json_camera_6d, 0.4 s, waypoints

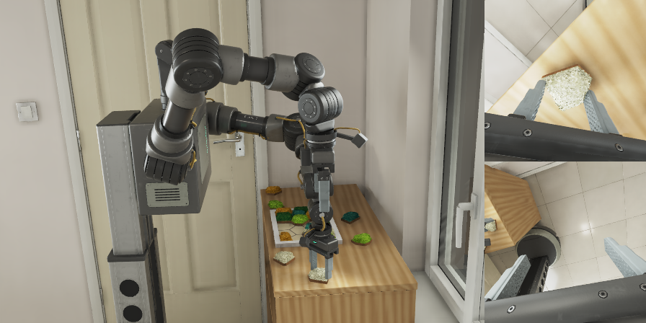R 179 78 1263, 5 95 30, -4 30 -95, 110. L 247 343 1760, 5 95 30, -57 -22 79, 57. Base. Camera 895, -5 -95 -30
{"right": {"position": [0.179, 0.078, 1.263], "rotation": [0.998, -0.040, -0.055, -0.041, 0.302, -0.952], "gripper": 0.110}, "left": {"position": [0.247, 0.343, 1.760], "rotation": [-0.822, 0.212, -0.529, -0.567, -0.216, 0.795], "gripper": 0.057}, "base": [0.000, 0.000, 0.000]}

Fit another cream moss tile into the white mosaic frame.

{"right": {"position": [0.179, 0.078, 1.263], "rotation": [0.998, -0.040, -0.056, -0.041, 0.302, -0.952], "gripper": 0.110}, "left": {"position": [0.246, 0.336, 1.758], "rotation": [-0.822, 0.212, -0.529, -0.567, -0.216, 0.795], "gripper": 0.045}, "base": [0.000, 0.000, 0.000]}
